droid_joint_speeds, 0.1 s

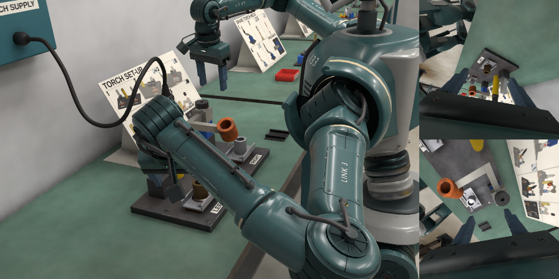R joints 119 26 -103 97 -68 94 -7, 438 -103 1109, 2 -14 -99, 96 -26 6, 65. L joints 134 108 -114 126 117 -89 -46, 303 338 1065, 18 -55 -82, 95 31 0, 89. Torso joints 409. Base. Camera -48 914 1460, 41 -81 -42, -91 -42 -7

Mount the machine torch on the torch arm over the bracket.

[-0.01, -0.07, 0.07, 0.07, -0.07, 0.12, -0.52, 0.41, 0.00, 0.00, 0.00, 0.00, 0.00, 0.00, 0.00, 0.19, 0.000, 0.000, 0.000, 0.00]
